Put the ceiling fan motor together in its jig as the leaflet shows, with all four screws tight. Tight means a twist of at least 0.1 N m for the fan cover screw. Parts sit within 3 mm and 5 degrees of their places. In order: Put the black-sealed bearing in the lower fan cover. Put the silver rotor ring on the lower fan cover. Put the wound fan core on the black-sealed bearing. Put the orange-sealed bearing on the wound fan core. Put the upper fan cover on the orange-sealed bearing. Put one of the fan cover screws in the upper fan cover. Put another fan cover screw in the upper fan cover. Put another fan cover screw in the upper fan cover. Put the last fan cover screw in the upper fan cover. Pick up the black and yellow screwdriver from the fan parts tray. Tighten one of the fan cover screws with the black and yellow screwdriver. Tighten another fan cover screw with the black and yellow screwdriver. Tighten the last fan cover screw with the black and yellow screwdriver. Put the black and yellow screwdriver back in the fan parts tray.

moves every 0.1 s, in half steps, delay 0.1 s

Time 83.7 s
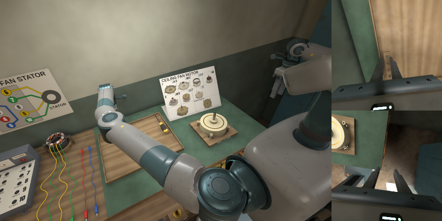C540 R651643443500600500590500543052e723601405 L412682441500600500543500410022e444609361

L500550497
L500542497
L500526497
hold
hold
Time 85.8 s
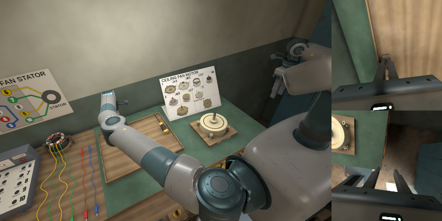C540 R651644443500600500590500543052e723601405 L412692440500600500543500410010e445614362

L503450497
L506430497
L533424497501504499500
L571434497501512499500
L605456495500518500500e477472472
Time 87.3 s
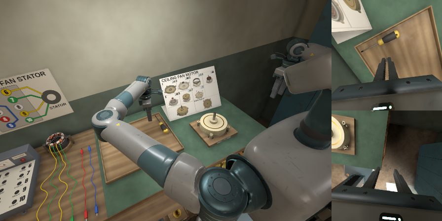C540 R651644443500600500590500543052e723600404 L468673441499600500511500401010e442602359

L632488498500522497500
L633488496500524500500e549492553
Re498500504 L632488498500524500500e555488553
L633490496500524500500
L633492496499524499500
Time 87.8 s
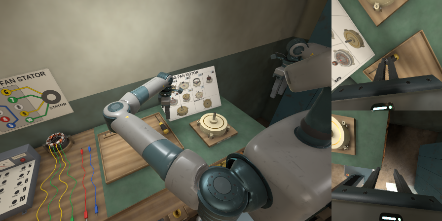C540 R651643443500600500590500543052e723599404 L497671441499600501493500400010e451601369

L632488498499524499500
L632488498501524499500
L630490496501524499500
L632492495501522499500
L611512495500518500500
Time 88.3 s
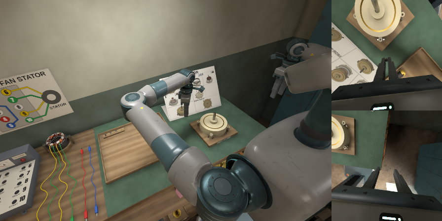C540 R651644443500600500590500543052e723600405 L525669441500600501476500403010e465599381

L582538497500514500500
L545556499
L520556498
L504538499
hold
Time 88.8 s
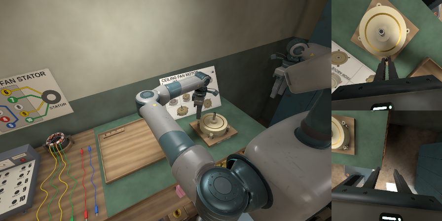C540 R651644443500600500590500543052e723600405 L542677441499600500466500406010e476604388

hold
L497506497500500500500
hold
hold
L497502497
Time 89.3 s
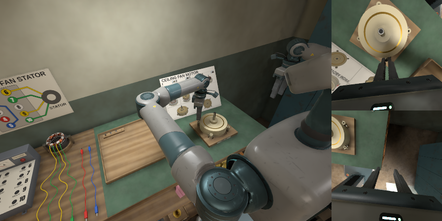C540 R651644443500600500590500543052e723600405 L542679441500600500466500406010e476605387

L497498497
L496496496
L494494497
L492494497500500500500
hold
hold
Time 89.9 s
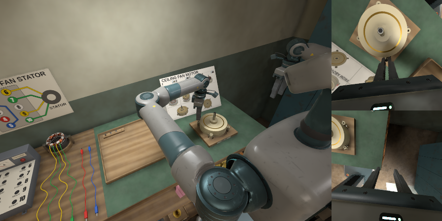C540 R651644443500600500590500543052e723600405 L542678441500600500466500406010e476605387

L500498497
hold
hold
L500500497
L500504497
L501508499500502500500
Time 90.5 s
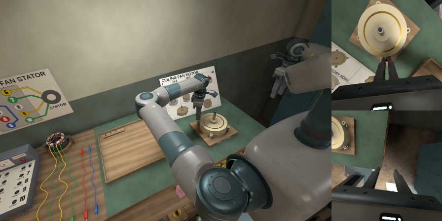C540 R651644443500600500590500543052e723600405 L542678441500600500466500406010e476605387

L500510497
L499510499
L499510499
L499508499
L500508497
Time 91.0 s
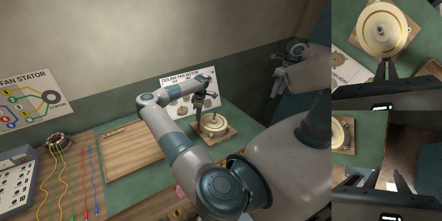C540 R651644443500600500590500543052e723600405 L542680441500600500466500406010e476606387

L500510497
L499510496
L499510496
L500508497
L500510497
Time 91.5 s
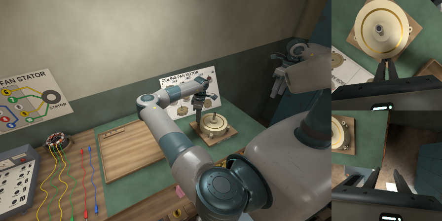C540 R651644443500600500590500543052e723600405 L542683441500600500466500406010e476608387

L500512500
L500508500
L499498499
hold
hold
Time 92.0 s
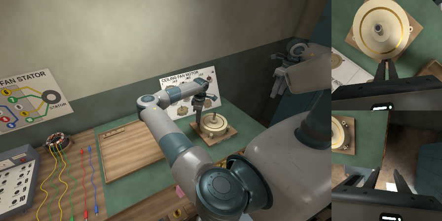C540 R651643443500600500590500543052e723600405 L542684441500600500466500406010e476609387

hold
hold
hold
L500498500500500500514
L500498500501500499512
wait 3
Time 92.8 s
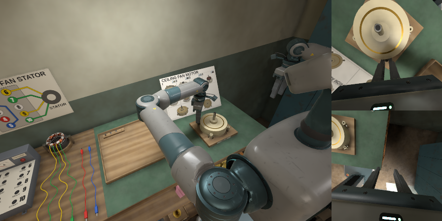C540 R651643443500600500590500543052e723600405 L542684441500600500466500406022e476609387

hold
hold
L499480496
L497456497
L486430497
L468418497
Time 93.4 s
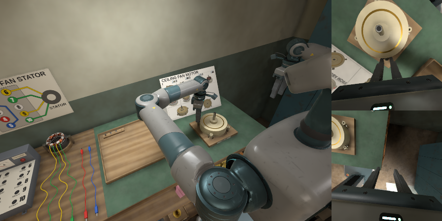C540 R651644443500600500590500543052e723600405 L542680441501600500466500406022e475607387

L431436496500498500500
L397468495
L373498493499496501500
L364508492
L366510494
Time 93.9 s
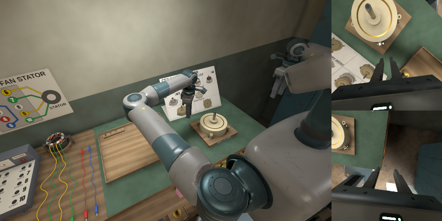C540 R651643443500600500590500543052e723600405 L523671441500600500467500406022e465601381

L364510495500498500500
L364510495
L363510494501496501500
L363510494
L364510492
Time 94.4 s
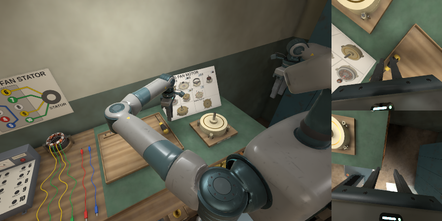C540 R651644443500600500590500543052e723600405 L494674440500600500468500405022e450603368

L364510495500498500500
L366510494500496500500
L364510495
L363510494
L364508495501498501500
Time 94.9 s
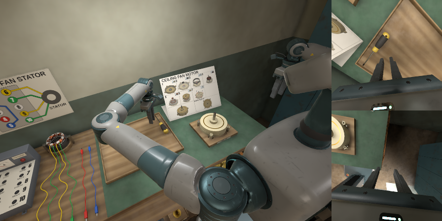C540 R651644443500600500590500543052e723600404 L465676439501600500470500404022e441605358

L366508494e485502481
L366510494501496501500e490500490
L364510492
L363510494
L364508495500498503500
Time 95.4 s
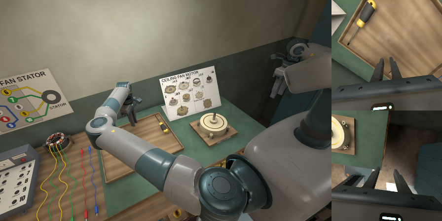C540 R651644443500600500590500543052e723600404 L436679438501600500472500404022e437606353

L373510495500496503500
L384510496
L405508495
L425504496
L455500496
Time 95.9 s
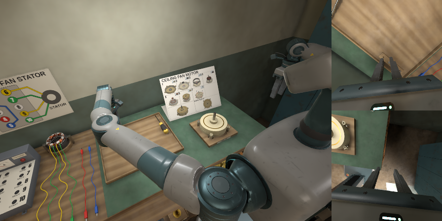C540 R651643443500600500590500543052e723600404 L410681437501600500474500403022e441608357

L479498498
hold
L499498499
hold
hold
L502514496
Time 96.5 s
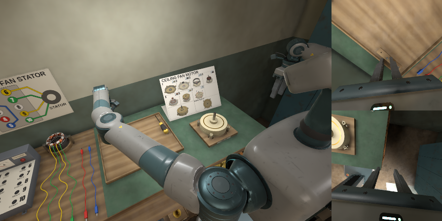C540 R651643443500600500590500543052e723600404 L406681437500600500474500403022e443608360

L502528493
L502546493
L500550494
L500544497
L500528497
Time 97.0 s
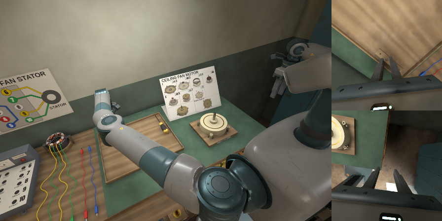C540 R651643443500600500590500543052e723600404 L406688437500600500474500403022e443612360

L502514496
L502504496
hold
hold
hold
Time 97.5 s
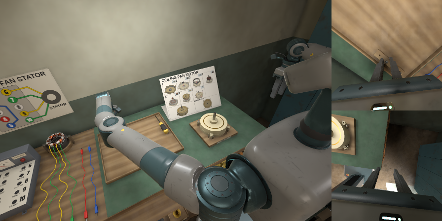C540 R651643443500600500590500543052e723600404 L406692437500600500474500403022e444614360

L500498497500500500478
hold
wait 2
L503492497
L503478497
L502456496
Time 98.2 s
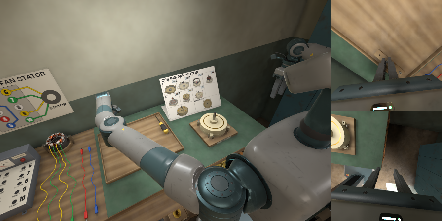C540 R651644443500600500590500543052e723600404 L406692437500600500474500403010e444614361

L502432496
L514412492
L539398486
L569404477
L594424469500502497500
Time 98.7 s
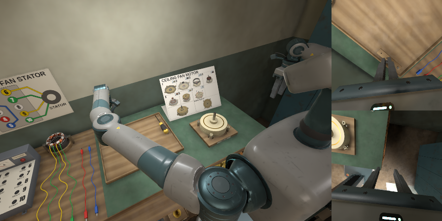C540 R651644443500600500590500543052e723600404 L408678436499600500474500403010e440606357

L613448466
L624470463
L630484464
L633492464497502497500
L633494467
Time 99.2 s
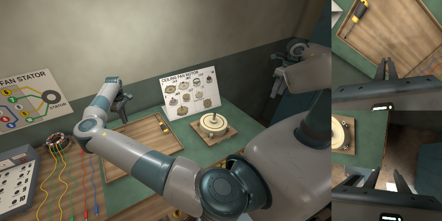C540 R651643443500600500590500543052e723600404 L431666430499600501473500404010e432600344

L634496468e501496501
L634496471500502497500e505490509
L635496472e509492516
L634496474500502497500
L635496475
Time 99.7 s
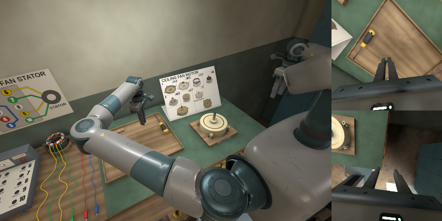C540 R651644443500600500590500543052e723600405 L460665424499600500472500404010e432598343

L635498478499502499500
L635496481
L635496484499502499500
L634496485500502497500
L633496488
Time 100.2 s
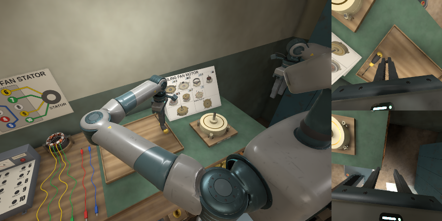C540 R651644443500600500590500543052e723600405 L489665420499600500471500404010e438598353

L633496491500502497500e561492572
L633496493
L633496496500502500500
L635494498
L633494499
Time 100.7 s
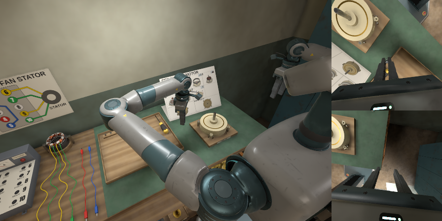C540 R651644443500600500590500543052e723601405 L518664419500600500470500405010e450596368

L633494502500502497500
L631494503500502497500
L631496506
L633496508501502499500
L634496509
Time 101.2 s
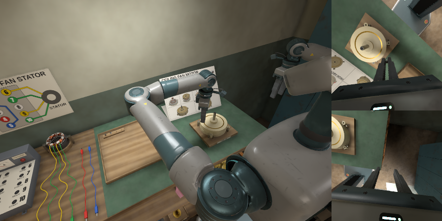C540 R651644443500600500590500543052e723601405 L547663420500600500468500405010e470595384

L633498510501502499500
L630510510
L626526512501502499500
L607546509
L582564509501502499500
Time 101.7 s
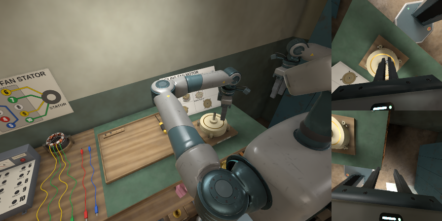C540 R651644443500600500590500543052e723601405 L576665423500600499467499405010e496596395

L549572503
L524564499
L507544499
L501522499
hold
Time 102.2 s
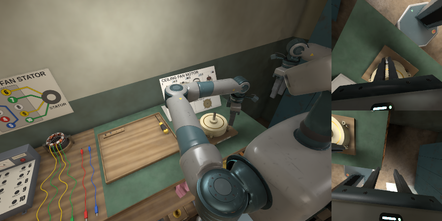C540 R651644443500600500590500543052e723601405 L587678425500600500467500406010e506604398

hold
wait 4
L497498497
hold
hold
hold
